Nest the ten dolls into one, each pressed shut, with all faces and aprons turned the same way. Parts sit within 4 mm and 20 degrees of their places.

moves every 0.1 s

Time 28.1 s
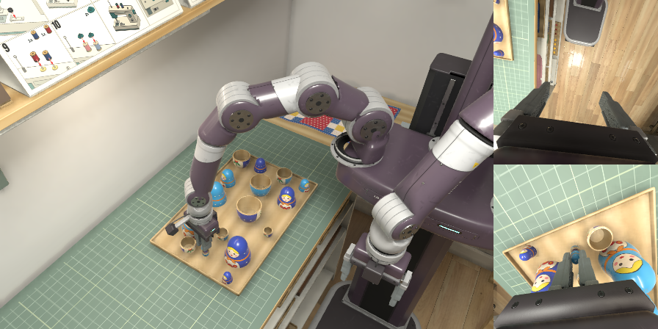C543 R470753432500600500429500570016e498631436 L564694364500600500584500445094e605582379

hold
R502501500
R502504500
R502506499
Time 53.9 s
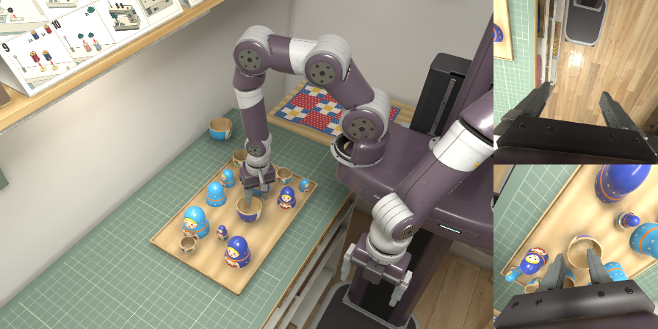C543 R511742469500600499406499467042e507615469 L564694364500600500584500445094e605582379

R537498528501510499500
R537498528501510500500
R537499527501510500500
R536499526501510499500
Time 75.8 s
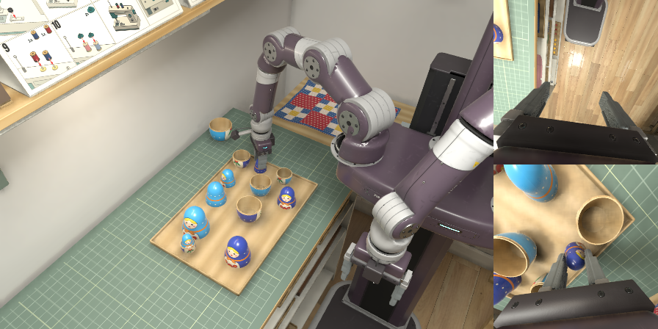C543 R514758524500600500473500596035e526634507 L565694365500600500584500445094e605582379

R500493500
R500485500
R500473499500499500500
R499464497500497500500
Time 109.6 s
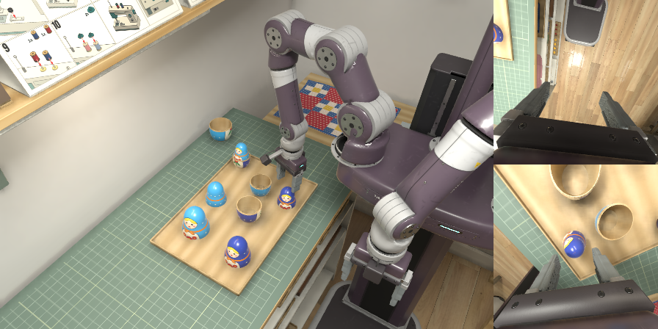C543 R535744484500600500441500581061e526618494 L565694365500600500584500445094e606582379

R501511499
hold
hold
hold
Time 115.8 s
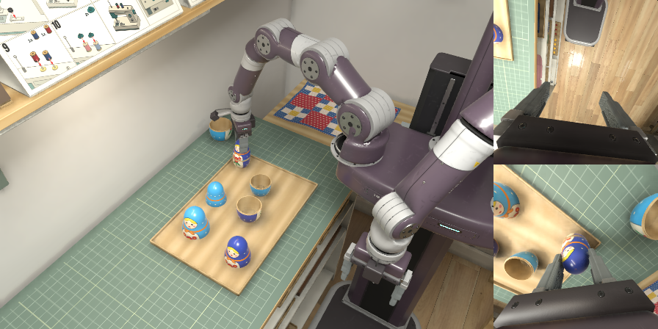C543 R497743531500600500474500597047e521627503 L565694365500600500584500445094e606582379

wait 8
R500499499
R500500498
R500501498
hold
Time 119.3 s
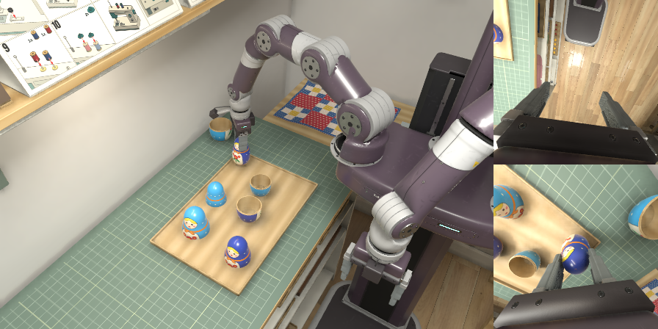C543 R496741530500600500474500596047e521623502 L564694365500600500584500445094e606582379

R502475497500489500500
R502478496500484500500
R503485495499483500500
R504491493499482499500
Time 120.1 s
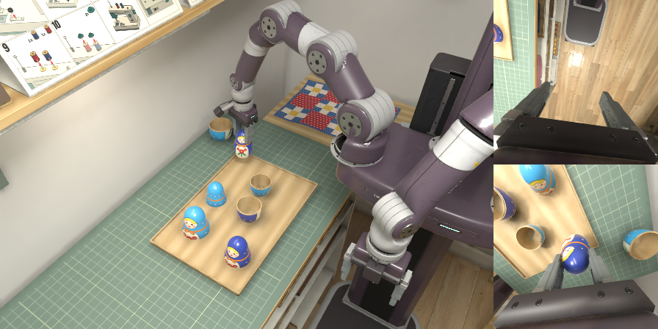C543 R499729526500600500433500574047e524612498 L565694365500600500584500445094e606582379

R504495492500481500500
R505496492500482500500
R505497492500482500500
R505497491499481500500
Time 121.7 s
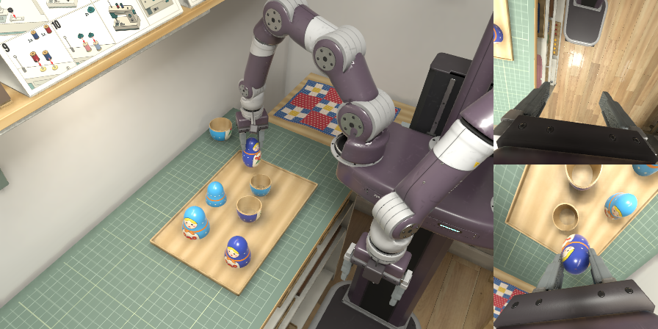C543 R506726511500600500403500474047e525605492 L565694365500600500584500445094e605582379

R505498491500481500500
R505499491500482500500
R505499491500482500500
R506499491500481500500
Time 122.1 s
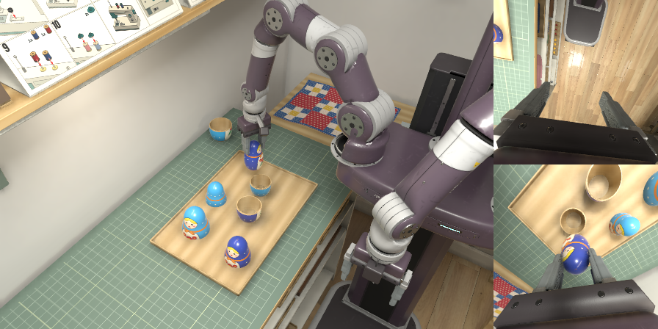C543 R508726508500600500414500449047e525604491 L565694365500600500584500445094e605582379

R505499491500482500500
R505499491499482500500
R505499490499481500500
R505499491500482500500
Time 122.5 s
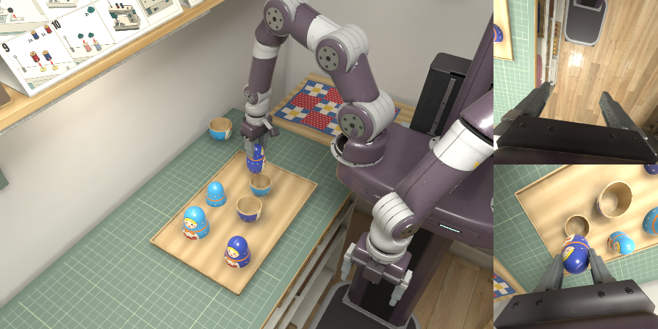C543 R510726504500600499431500427047e525603489 L565694365500600500584500445094e605582379

R505499491500482500500
R505499491500482500500
R505499492500481500500
R506500492500482500500
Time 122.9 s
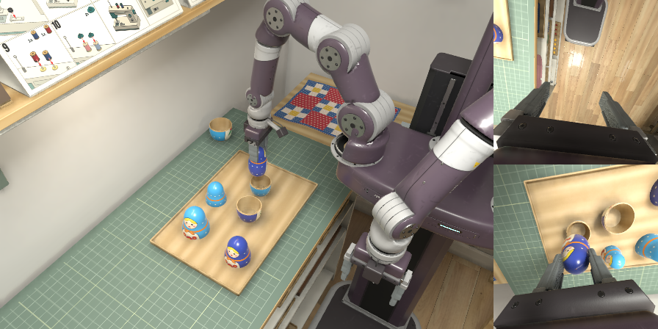C543 R511726500501600500453500412047e525602488 L565694365500600500584500445094e605582379

R506500491500482500500
R505500492500482500500
R504501492500483500500
R503504494500487500500
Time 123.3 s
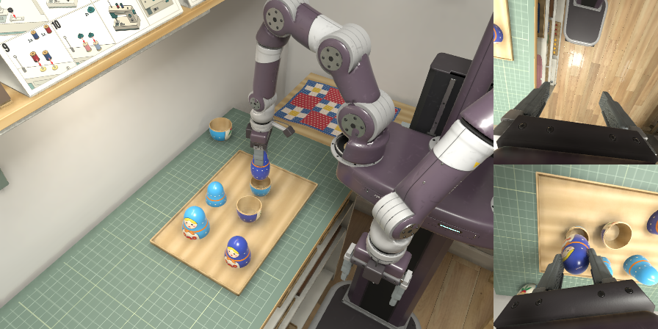C543 R513727497501600500478500403047e525602487 L565694365500600500584500445094e605582379

R503508495500491500500
R502509497
R501508499
R501504500500500501500
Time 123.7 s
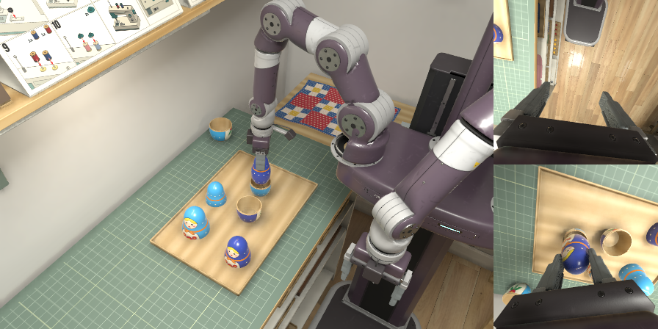C543 R514730496501600500486500401047e523605488 L564694365500600500584500445094e605582379

hold
hold
R501499499500500500500
hold
hold
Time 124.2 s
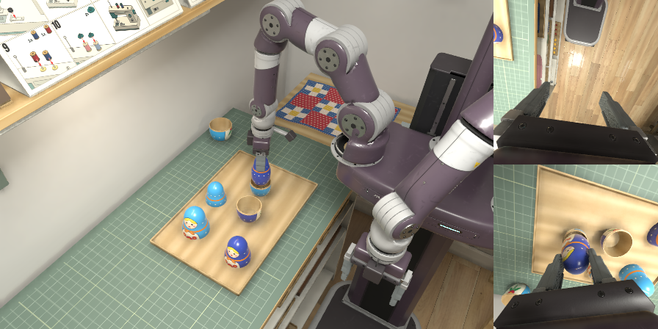C543 R514731496501600500486500401047e523606488 L565694365500600500584500445094e605582379

hold
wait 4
R501501500
R501504501
R501507500
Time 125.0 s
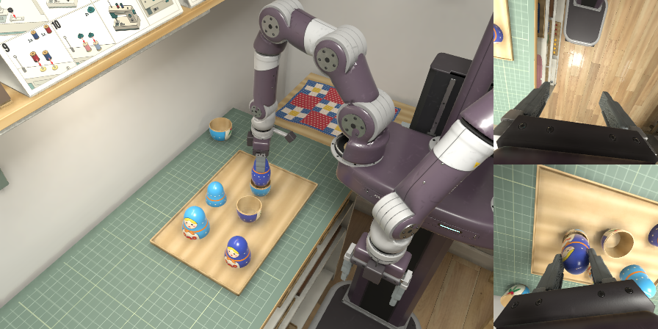C543 R514733496501600500486500401047e523607488 L565694365500600500584500445094e605582379

R501508500
R501509500
R501510500
R501510499
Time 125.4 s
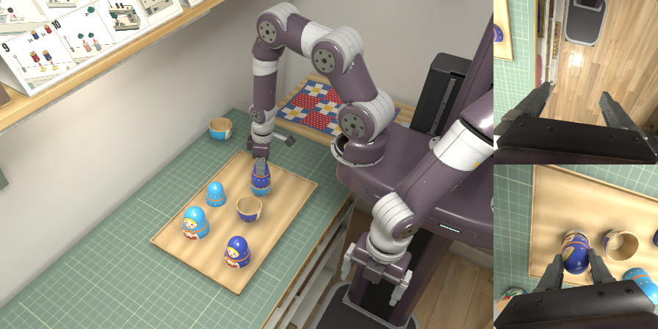C543 R514738496501600500486500401047e521611490 L565694365500600500584500445094e605582379

R501510499
R501509500e494509506
R501508500 Le500500500
R501507500e494508505
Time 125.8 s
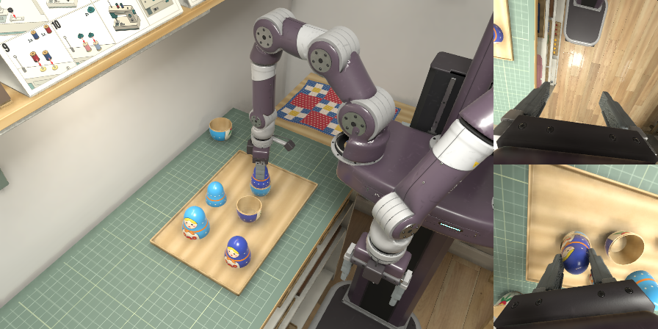C543 R514742496501600499486499401047e520615491 L565694365500600500584500445094e605582379

R502506499 Le502503501
R501503500e496504504
R502503499 Le502504501
hold
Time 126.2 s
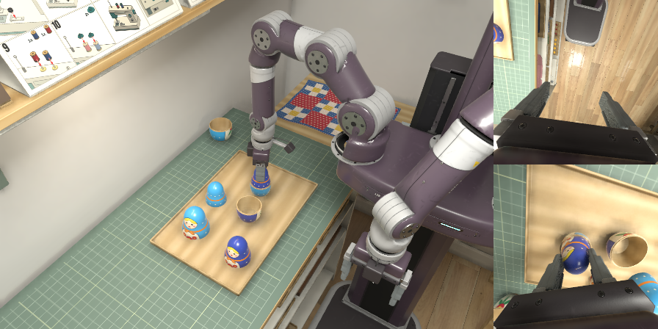C543 R514744496501600500486500401047e518617493 L564694365500600500584500445094e605582379

hold
hold
hold
hold
R501499500500500500515
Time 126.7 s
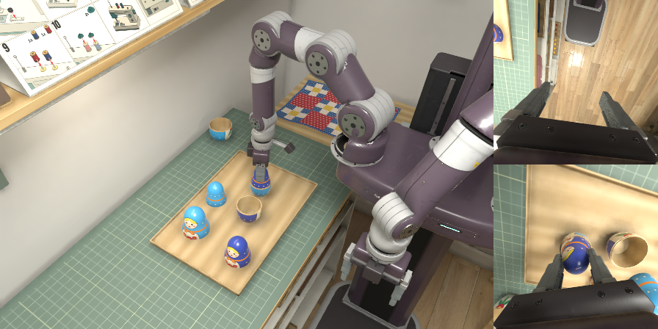C543 R514744496500600500486500401047e518617492 L564694365500600500584500445094e605582379

R501499500500500500514
hold
hold
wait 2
R501494499
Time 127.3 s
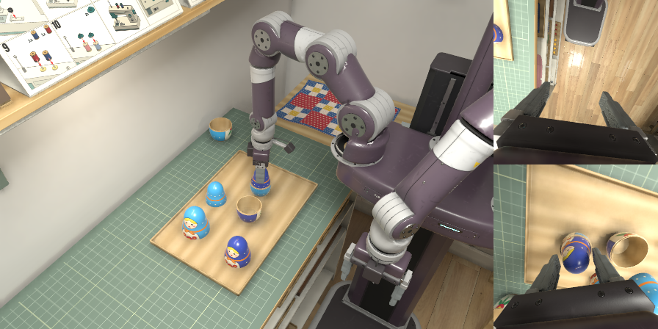C543 R514744496501600500486500401061e518617492 L565694365500600500584500445094e605582379

R501487499
R500477499500501500500
R497470498500503500506
R488477496500508500500e501481486
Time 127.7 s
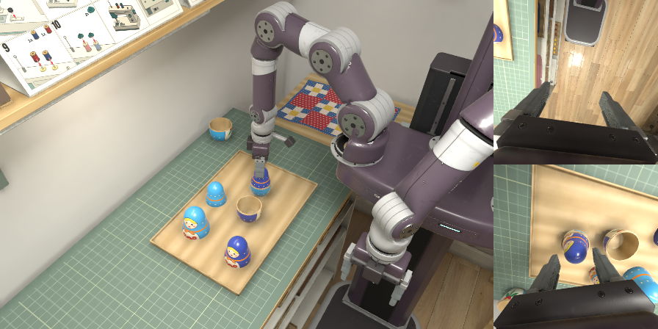C543 R513735496500600500484500401068e521609490 L565694365500600500584500445094e605582379

R477489494500513500500
R468496492500517499500
R464498491500517500500
R463500490500517500500
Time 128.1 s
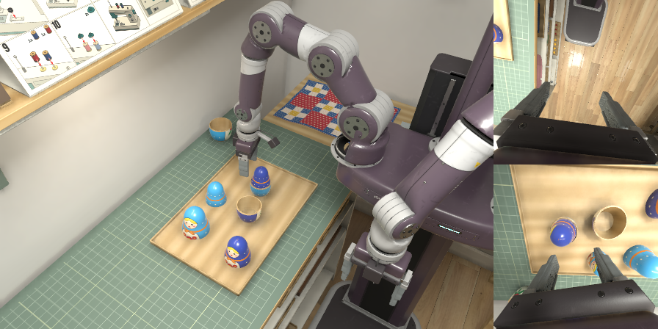C543 R501733493501600500463500407067e516608483 L564694365500600500584500445094e606583379

R462501490500517501500
R462502490500517501500
R463503491499517501500
R465508492499516501500
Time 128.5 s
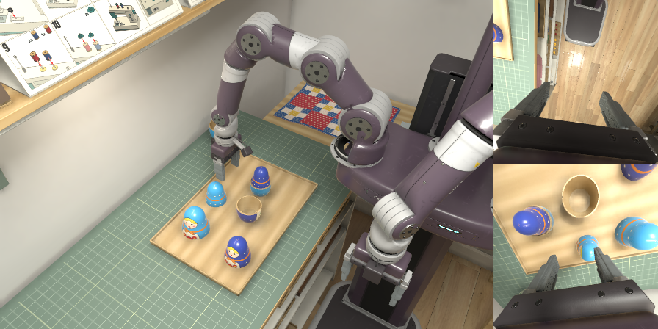C543 R485734489501600500441500419067e508612477 L565694365500600500584500445094e606583379

R470514494500514501500
R482519496500508501500
R493522498500503501500
R500518500
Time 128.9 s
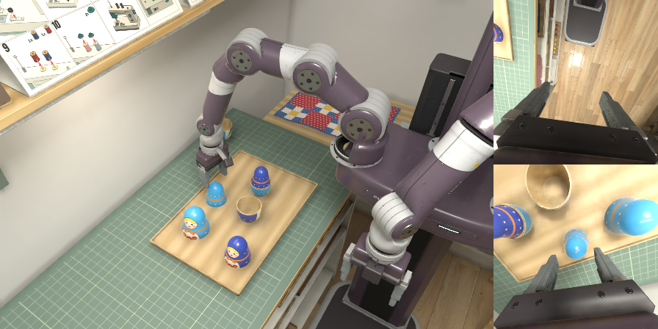C543 R476741487501600500431500428067e503621475 L564694365500600500584500445094e606583379

R502510500
R502504500
hold
hold
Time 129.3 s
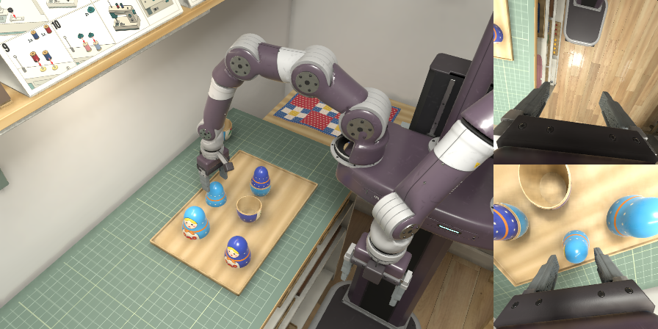C543 R476745487500600500431500428067e502624476 L564694365500600500584500445094e606583379

hold
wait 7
R501503500
R501508500
R501512501
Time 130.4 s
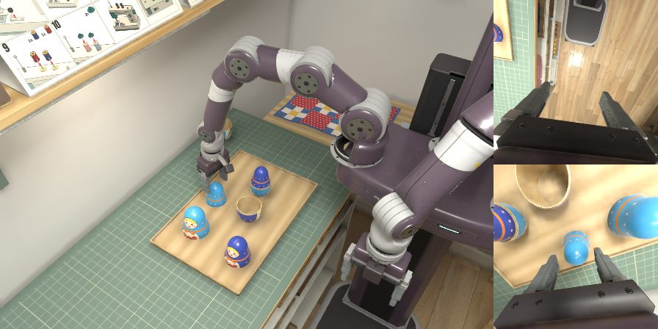C543 R476747487500600500431500428067e502625476 L564694365500600500584500445094e606583379

R501514501
R501514500
R501513500
R501509500
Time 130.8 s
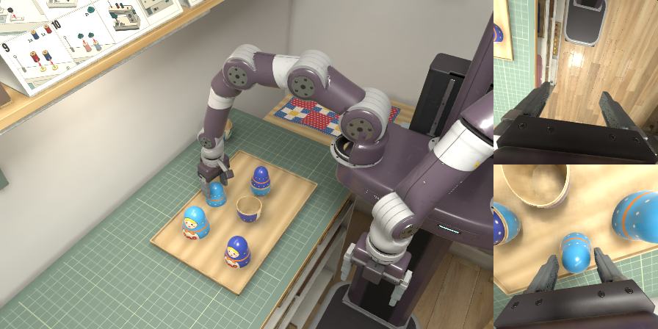C543 R476753487500600500431500428067e501631477 L564694365500600500584500445094e606583379

R501506500
hold
hold
hold
R502499500500500500460
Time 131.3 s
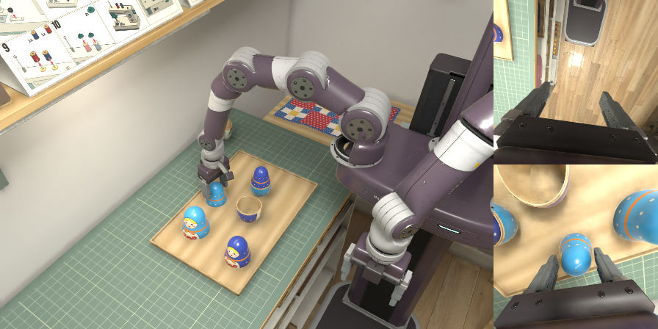C543 R476754487500600500431500428067e501633477 L564694365500600500584500445094e606583379

R501499500500500500460
R501499500500500500460
R501499500500500500490
R501499500500500500490
R501499500500500500490
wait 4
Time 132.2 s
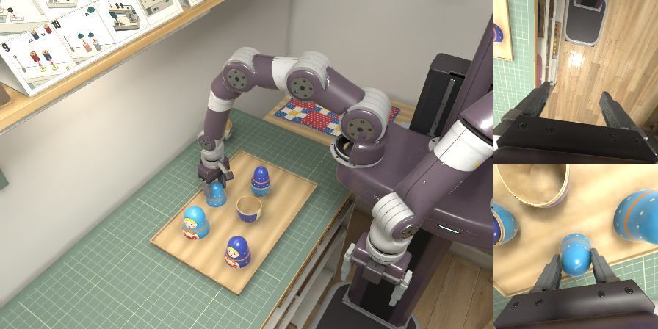C543 R476754487500600500431500428054e501633477 L564694365500600500584500445094e606583379

R502493499
R502486499
R502474500
R502465501
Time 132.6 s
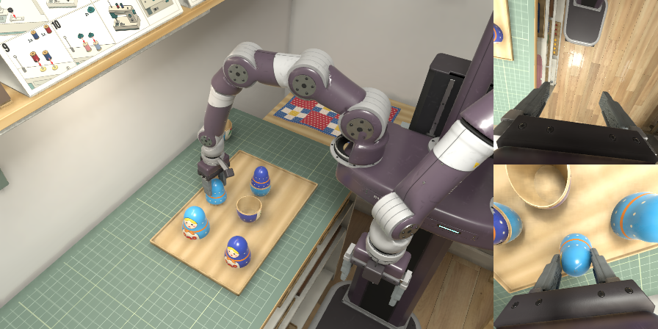C543 R476749487500600500431500428054e502628476 L564694365500600500584500445094e606583379

R503459502500501500500
R506458502500502500500
R514460504500504500500
R524465506499505499500
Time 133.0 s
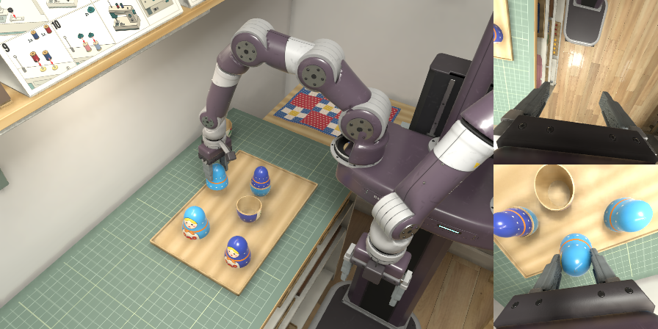C543 R479732488499600500429500430054e507612475 L564694365500600500584500445094e606583379

R533474508499506499500
R539483509500507499500
R542489509500507499500
R543493508500507499500
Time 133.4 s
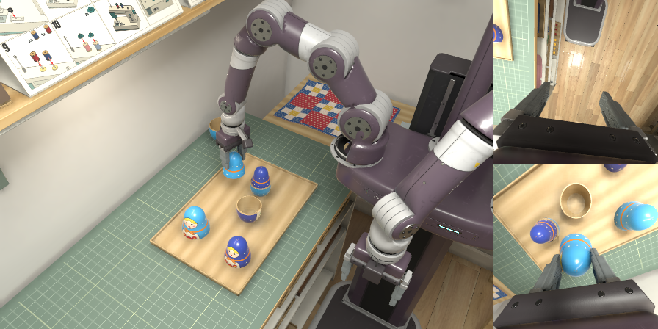C543 R494724492500600499422500437054e516602479 L565694365500600500584500445094e606583379

R544496508500508500500
R543500509500508500500
R534510508500506499500
R524520506501504499500
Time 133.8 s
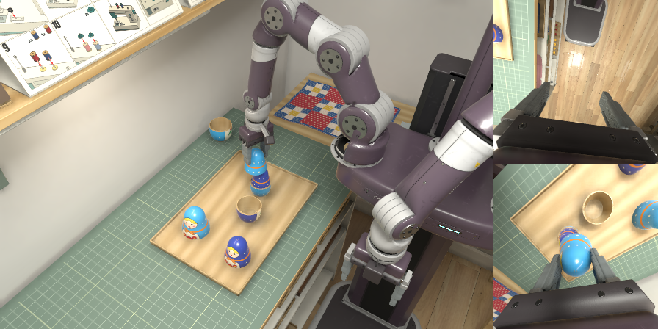C543 R510725495500600499416499445054e524601485 L565694365500600500584500445094e606583379

R513527503
R506529500
R502525499500500500500
R501520500
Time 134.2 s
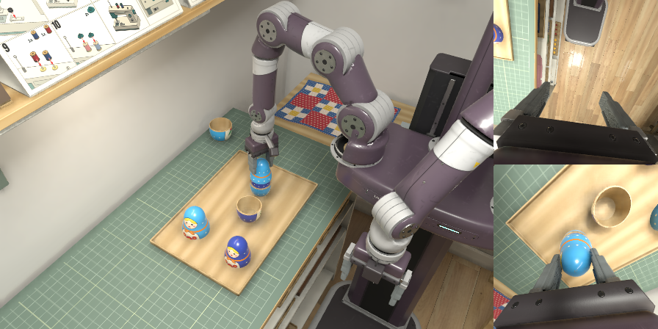C543 R513737496501600499415500447054e521611489 L564694365500600500584500445094e606583379

R501512500
R501507499
hold
R501500500
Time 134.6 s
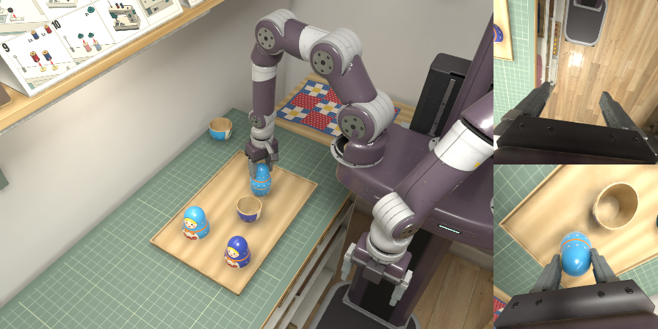C543 R513741496500600499415500447054e520615490 L565694365500600500584500445094e606583379

hold
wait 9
R501500500
R501501500
R501502500
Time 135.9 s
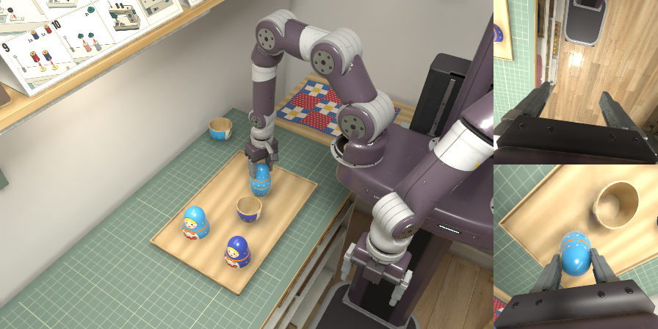C543 R513742496500600499415500447054e521615490 L565694365500600500584500445094e606583379

R500502500
R500503500
R501503499
R501502499
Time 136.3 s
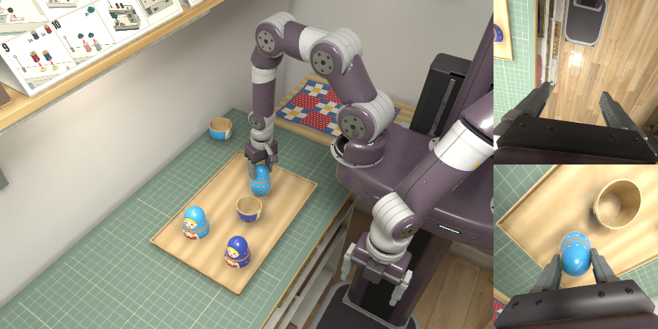C543 R513743496500600500415500447054e521617490 L565694365500600500584500445094e606583379

R501503499
R501504500
hold
hold
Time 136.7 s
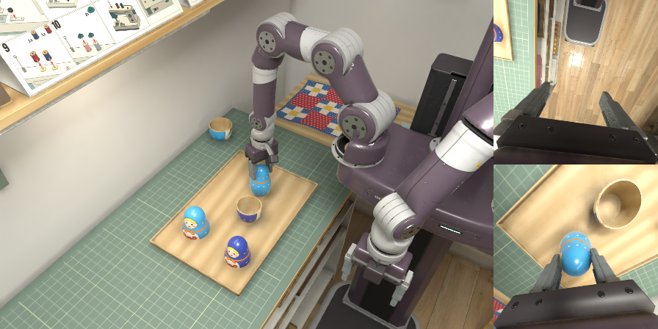C543 R513743496500600500415500447054e521617490 L565694364500600500584500445094e606583379

hold
hold
hold
R501502500
R501499500
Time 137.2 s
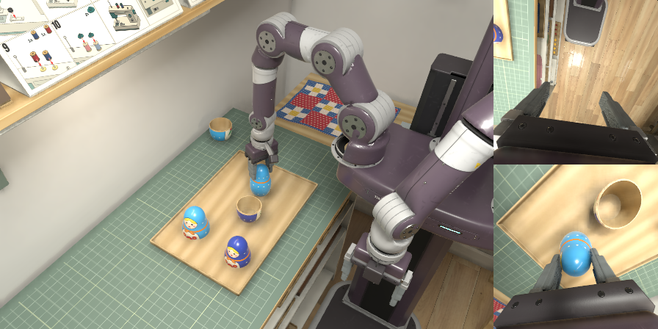C543 R513743496500600500415500447054e521617490 L565694365500600500584500445094e606583379

R501496500
R500493499
R501491499
R502493499
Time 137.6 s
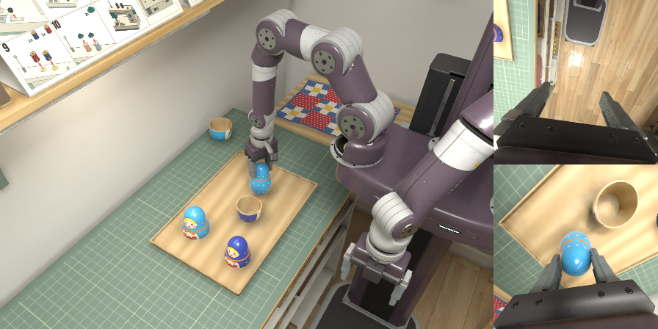C543 R513741496500600500415500447054e521615489 L564694365500600500584500445094e606583379

R502496499
hold
hold
hold
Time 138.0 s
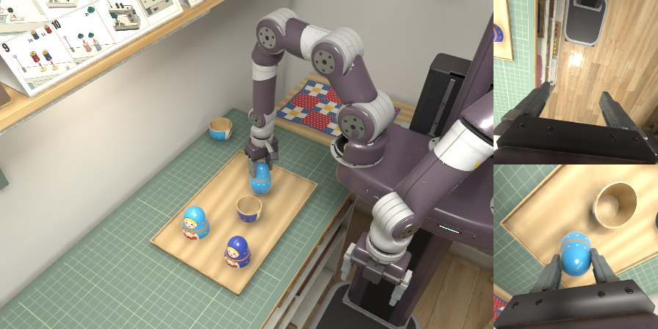C543 R513740496500600500415500447054e521614489 L564694365500600500584500445094e606583379

hold
R501493500
R502485500
R502473500
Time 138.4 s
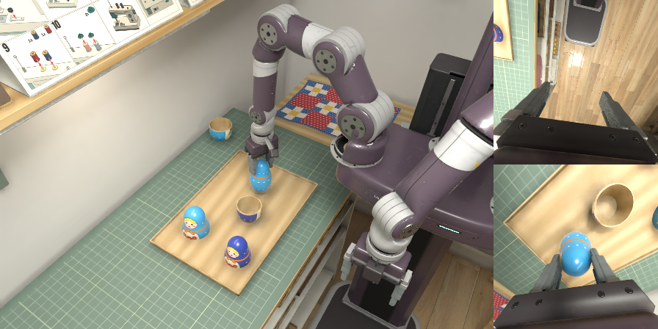C543 R513736496500600500415500447054e522611489 L564694365500600500584500445094e606583379

R502466498500501500500
R499467493500507500500
R496474487500513500500
R493483481499516500500
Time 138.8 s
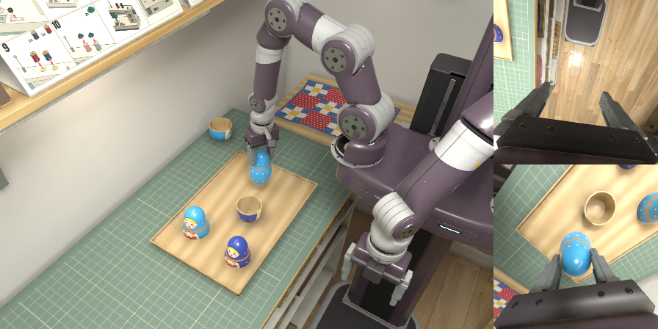C543 R512724493500600500409500458054e525600483 L565694365500600500584500445094e606583379

R491490477499517500500
R490495474500517500500
R490497473500518500500
R490498472500518500500
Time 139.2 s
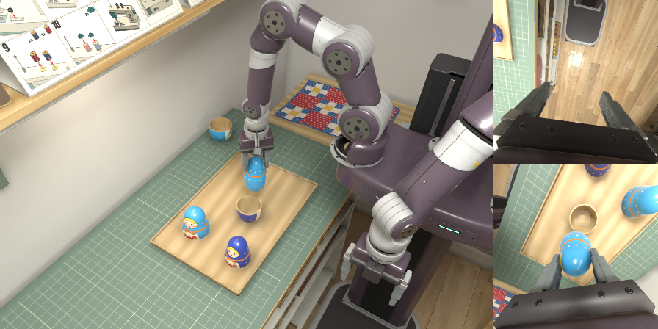C543 R508722482501600500402501483054e522597475 L564694365500600500584500445094e606583379

R491499472500518501500
R491500474500517501500
R491502476499516500500
R494507482499513500500
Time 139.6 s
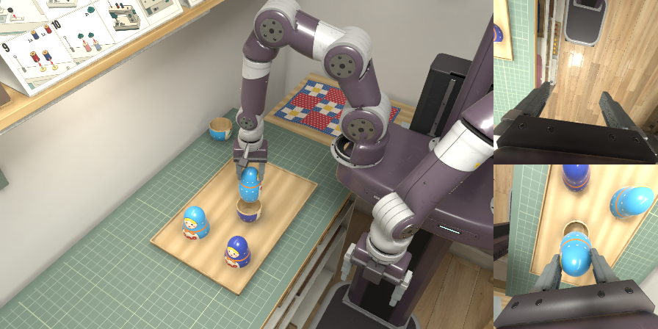C543 R504723472501600500400501507054e519598467 L565694364500600500584500445094e606583379

R497511488500509501500
R499510494
R501507498
R502504500
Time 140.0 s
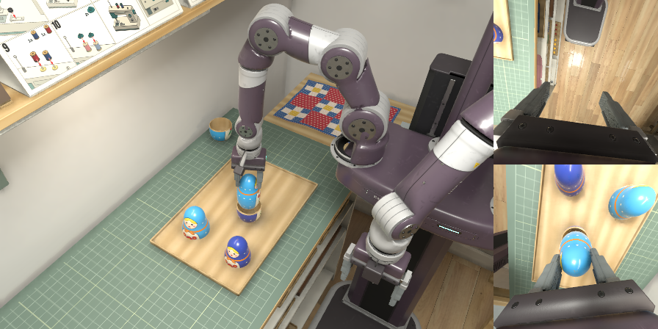C543 R503728469500600500401500512054e515601465 L564694365500600500584500445094e606583379

R502501500
hold
hold
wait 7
R501502500
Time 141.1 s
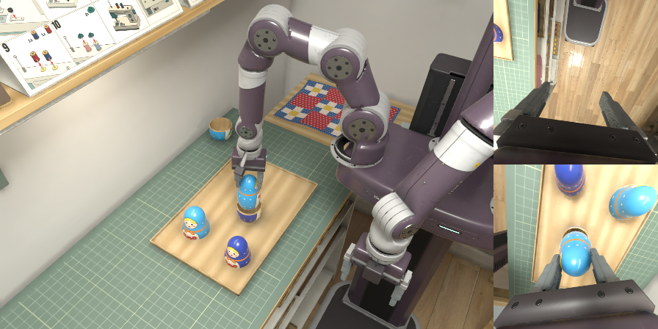C543 R503728469500600500401500512054e515602465 L564694365500600500584500445094e606583379

R502505500
R502508499
R502509499e499510501
R502510500 Le498499500
